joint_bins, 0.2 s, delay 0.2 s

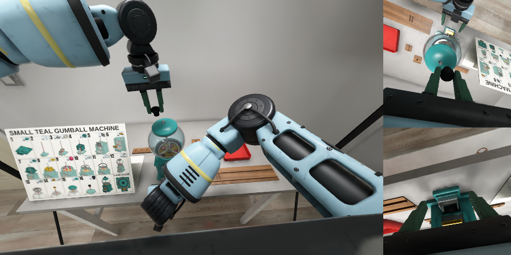R joints 103 -10 -123 110 -130 80 -47, 350 64 46, 57 0 -82, 1 100 0, 86. L joints 127 21 -96 87 114 -95 73, 460 80 352, 0 0 -100, -13 99 0, 26. Torso joints 504. Base. Camera 115 -7 576, 74 -6 -67, -8 -100 0

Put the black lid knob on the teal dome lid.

128 128 128 128 128 128 128 198 127 126 128 126 128 129 132 33 128 128 128 128
